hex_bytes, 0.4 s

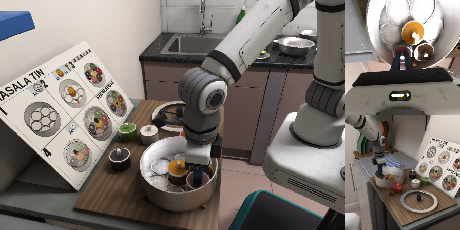R 48 419 365, 0 100 0, 21 0 98, 12. Camera 490, -2 56 83, 100 3 0

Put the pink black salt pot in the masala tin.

800800800800800800BB6
